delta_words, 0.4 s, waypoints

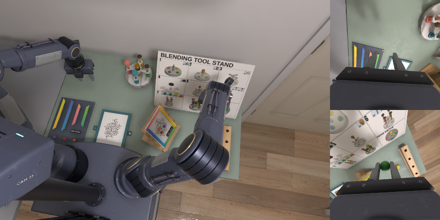R 198 901 364, 11 98 14, 82 0 -58, 28. L -358 937 530, 0 100 0, 100 0 2, 44. Base. Camera 1105, 0 93 37, 100 0 0

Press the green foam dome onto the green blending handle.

R left 130 up 31 away 67 cw 24 close 8 B500500500
